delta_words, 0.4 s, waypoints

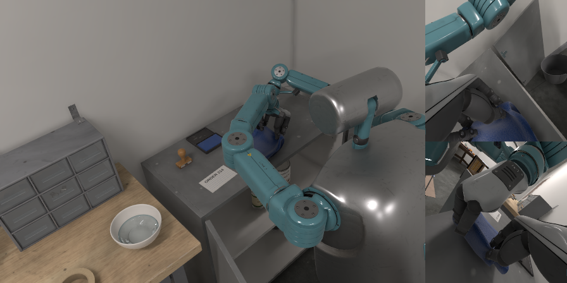R 91 878 1200, -16 98 -13, -69 -20 -70, 3, tips 16 33 125, 22 51 126, 5 51 126. L 155 877 1137, -13 98 -13, -69 -19 -70, 2, tips 14 -33 125, 21 -51 126, 2 -51 124. Camera 1735, -7 61 79, 99 12 0

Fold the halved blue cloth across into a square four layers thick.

R right 19 down 27 away 20 tipaway 0 close 3t505545476i495470483m501484490 L right 20 down 29 away 20 tipaway 0 close 2t507453475i497529483m504512493
